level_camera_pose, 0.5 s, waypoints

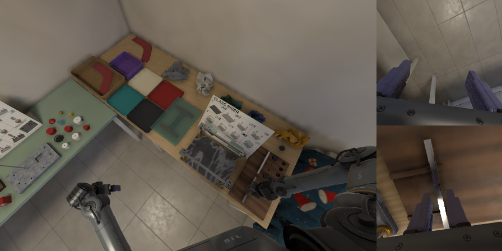R 392 963 -30, 0 100 0, 80 0 -60, 26. L -420 824 -37, 0 100 0, -96 0 -30, 94. Base. Head -17 68. Camera 1028, 0 92 38, 100 0 0
R598741243500600500580500440026 L395706241500600500404500470094 B500500500 E500500

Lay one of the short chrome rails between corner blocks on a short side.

R598748243500600500580500440026
